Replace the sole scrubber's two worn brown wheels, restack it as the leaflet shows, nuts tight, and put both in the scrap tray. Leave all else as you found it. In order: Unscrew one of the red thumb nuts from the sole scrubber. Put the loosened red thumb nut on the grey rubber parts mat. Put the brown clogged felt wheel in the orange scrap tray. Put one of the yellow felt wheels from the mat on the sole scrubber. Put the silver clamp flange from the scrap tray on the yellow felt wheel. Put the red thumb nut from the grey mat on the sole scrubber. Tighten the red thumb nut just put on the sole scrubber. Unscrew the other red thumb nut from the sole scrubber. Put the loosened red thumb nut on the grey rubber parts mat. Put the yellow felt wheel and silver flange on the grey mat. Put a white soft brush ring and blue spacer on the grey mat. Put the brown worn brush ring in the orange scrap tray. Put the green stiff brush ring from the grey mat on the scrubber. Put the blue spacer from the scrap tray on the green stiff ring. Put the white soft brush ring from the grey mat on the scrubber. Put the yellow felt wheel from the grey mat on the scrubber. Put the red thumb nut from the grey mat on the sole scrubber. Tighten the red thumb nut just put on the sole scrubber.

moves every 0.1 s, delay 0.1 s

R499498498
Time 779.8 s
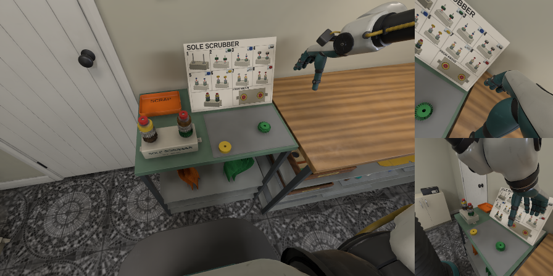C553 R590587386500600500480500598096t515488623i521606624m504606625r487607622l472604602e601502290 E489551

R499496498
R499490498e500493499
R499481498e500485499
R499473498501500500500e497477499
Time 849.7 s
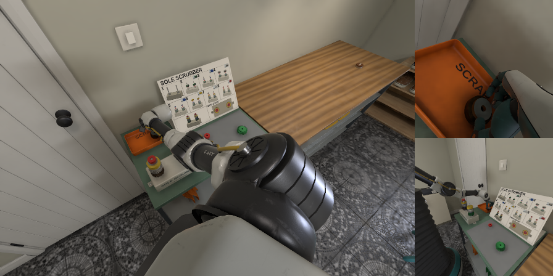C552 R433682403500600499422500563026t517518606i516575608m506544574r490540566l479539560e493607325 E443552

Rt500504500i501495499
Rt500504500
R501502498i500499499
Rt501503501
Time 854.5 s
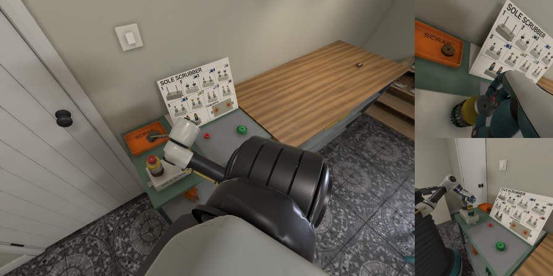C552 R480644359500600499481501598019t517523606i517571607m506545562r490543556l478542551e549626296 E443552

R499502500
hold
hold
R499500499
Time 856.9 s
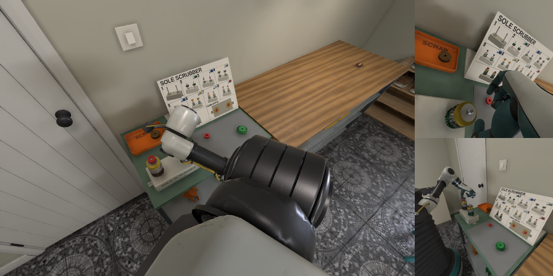C552 R480633359500600499481501598030t516516607i516578607m506544574r490540566l479539560e548624304 E443552

hold
Rt500498504i500503506m500500505
Rt501491512i501512514m499505522
Rt501482516i504521516m499523542
Rt498477511i505520509m500554543
Rt500483504i506509503m501555526
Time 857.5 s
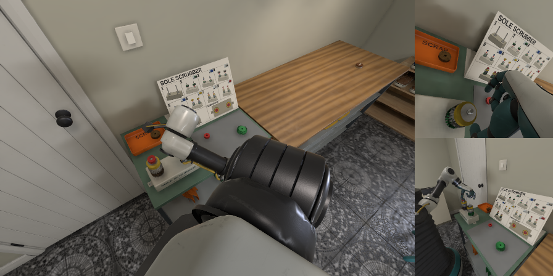C552 R480633359500600499481501598050t517506620i517593622m505549600r490540566l479539560e548624304 E443552

Rt499491499i504505499m501535505
Rm501515499
Ri501502499
Rt499499500
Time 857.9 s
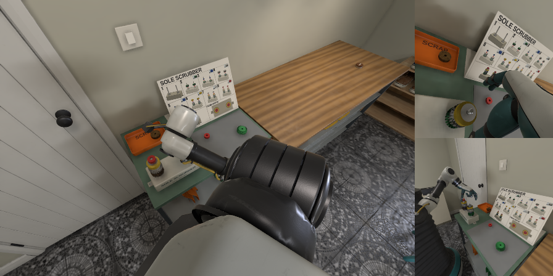C552 R480633359500600499481501598096t516489623i523605624m506604625r490540566l479539560e548624304 E443552

hold
hold
R500488502500501500500t500508501i500492501m500495500
R502479506t500514501i500486501m500489500
R506483514501502500500t500515501i500484501m500488500
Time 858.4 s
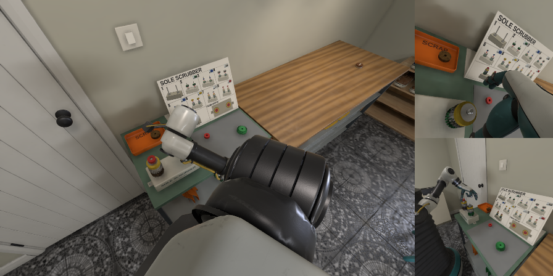C552 R481632359500600499482501598096t515490623i524603624m506605625r490540566l479539560e549623306 E443552

R510496520500503500500t500511500i500493500m500488500
R514509525500503500500t500513500i500487500m500488500
R517521528500503500500t500512500i500488500m500488500
R518531530500504500500t500506500i500494500m500488500
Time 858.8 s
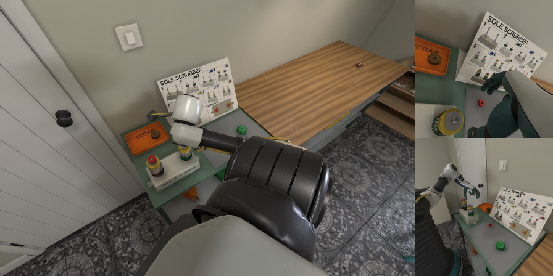C552 R485629367500600500485500599065t515507624i524587625m506589625r490540566l479539560e563606323 E443552

R518535530500505500500t500503500i500497500m500495500
R517537531500505500500t500499500i500499500m500501500
R517537534500504500500t500504500i500496500m500499500r500500499l500500499
R517537535501504500500t500502500i500499500m500497500r499500500l500501500
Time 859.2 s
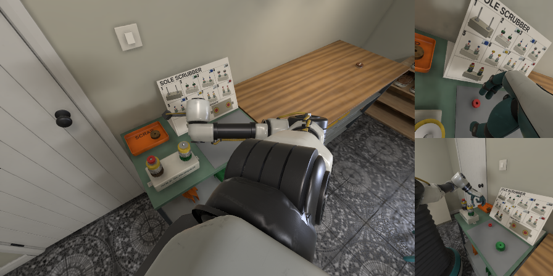C552 R493643379500600499491501600050t515514624i523578625m506580625r490540566l479539560e572592328 E443552

R518537534501504500500t500505500i500498500
R517540531501504500500t499500500i500501500m500499500l500500501
R514541528501504500500t500499500
R510540521501504500500r501500500
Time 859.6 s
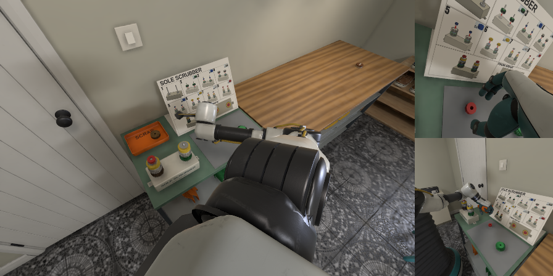C552 R500658393500600499496501600044t515518624i523576625m506577625r489540566l479540560e569600324 E443552

R506535512501503500500
R503524505501502500500
R500511501
R499502499
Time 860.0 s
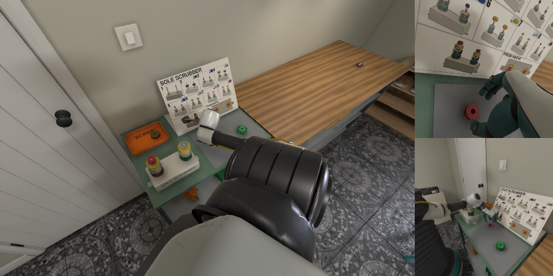C552 R504673399500600499501501600046t515516624i524577625m506577625r490540566l479539560e561610318 E443552

hold
hold
R500511499
R500521498t500505500i500496500m500495500
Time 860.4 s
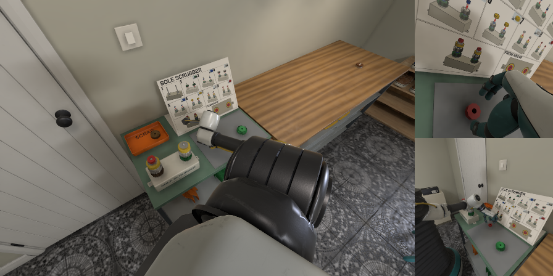C552 R504674399500600500501500600046t515516624i524577625m506577625r490540566l479539560e560611318 E443552

R500521498
R499511499t500510500i500490500m500490500
R499504500t500503500i500499500m500499500l500500499
R499502499t500507499i500497500m500497499r500500498l500500498
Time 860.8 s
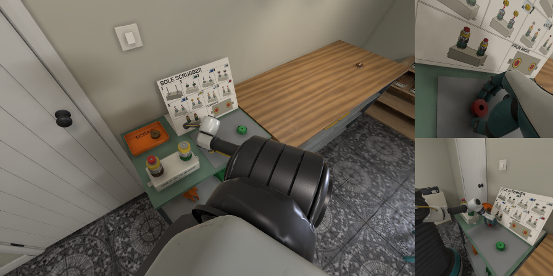C552 R504681399500600500501500600035t515522624i524572625m506571625r490540566l479539560e557615315 E443552

Rt500504500i500495500m500496500r499500500l501500500
Ri500496500l500500501
Rt500499500i500501500m500501500r500500501l500500501
Rt500504499i500500499m500500499r500500499l500500499
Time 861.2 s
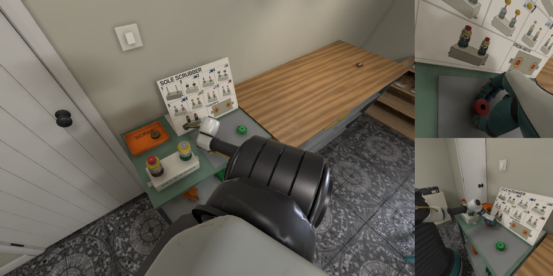C552 R504682399500600500501500600027t515526625i524568625m506568626r490540566l479539560e556615315 E443552

Rt501509498i499497499m500497498r500500497l501500497
R500499499t501511497i499495499m500495498
R500497499t501509498r500500497l501500497
R498484498500499500500t501509498i500495499m500495499r500500497
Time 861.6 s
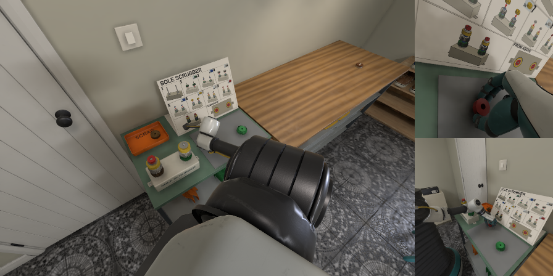C552 R504682399500600500501500600026t515527624i523568625m506568625r490540564l479539557e556615315 E443552

R495469497500498500500t500509498l501500498
R487456494500496500500r500500497l500500498
R480452489500495500500l500500498
R475449486500494500500
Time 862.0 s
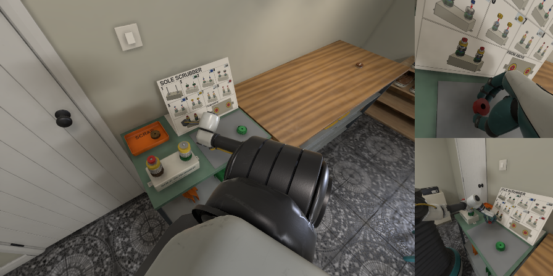C552 R502672398500600500499500600025t515528624i524568625m506568625r490540560l479539555e561611318 E443552

R475449484499494500500t501509498r500501498l500501498
R475450483499493500500
R474452481500493500500
R476455477500493499500r500501499l500501499
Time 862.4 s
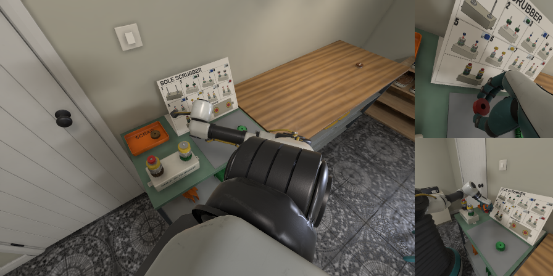C552 R493652392499600500490500600025t515528624i524568625m506568625r490541558l479540552e565603324 E443552

R479457471500494500500
R481464463499494500500
R483473456499494500500r499501499l500501499
R487486450499494500500
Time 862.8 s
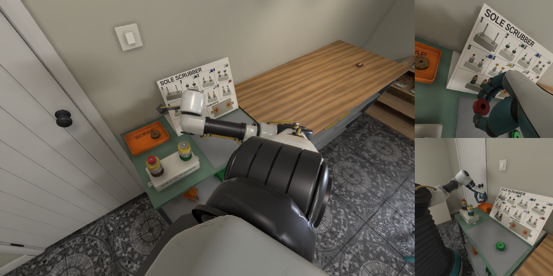C552 R484636381499600500481500598025t515528624i524568625m506568625r490541557l478541551e565600328 E443552

R491497447500494500500
R494508457500494499500
R496513470
R497510486500498500500
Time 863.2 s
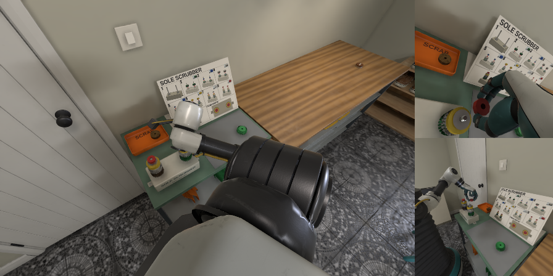C552 R481634362500600500473500596025t515528624i524568625m506568625r490542556l478542551e558616312 E443552

R498504495499499500500
hold
hold
hold
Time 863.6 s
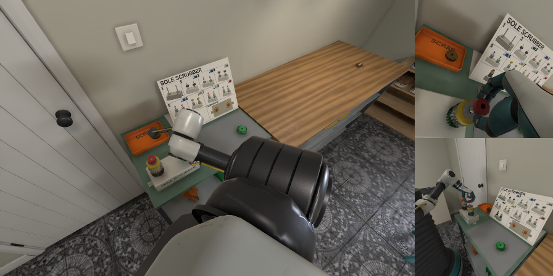C552 R481636359500600499471501596025t515528624i524568625m506568625r489542556l478542551e556620306 E443552

hold
hold
R497499498
hold
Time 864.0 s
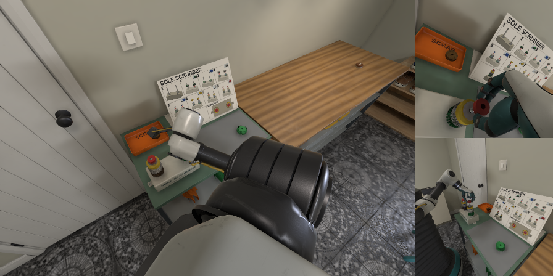C552 R481636359500600499471501596025t515528624i524568625m506568625r489542556l478542551e556620306 E443552

hold
hold
R499502499
R499505498
